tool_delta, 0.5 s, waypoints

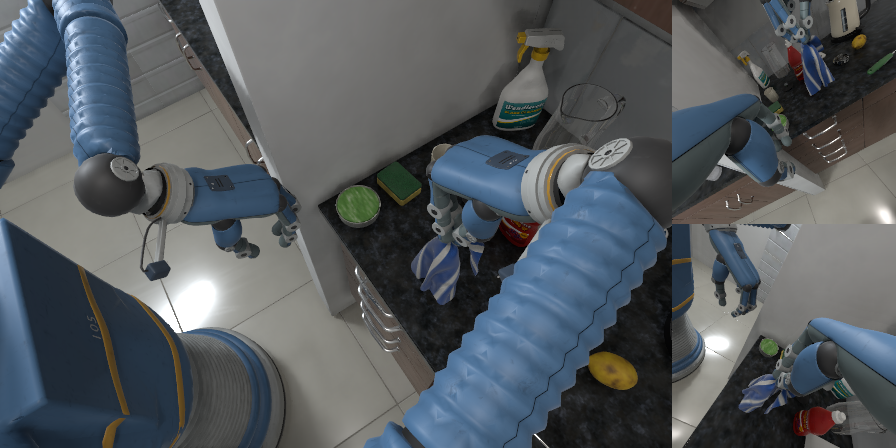R 131 601 310, 0 100 0, -52 0 86, 0, tips 27 67 198, 42 80 200, 13 81 199, -19 69 90. L -204 703 358, -1 100 0, -86 -1 -52, 36, tips 26 -43 198, 42 -105 200, 11 -106 199, -18 -65 107. Camera 865, -9 87 48, 99 10 0

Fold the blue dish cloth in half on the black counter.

R500500500500500500500t503533485i495483492m497485492r500500500 L500500500500500500499t500500500m500500501r500500500
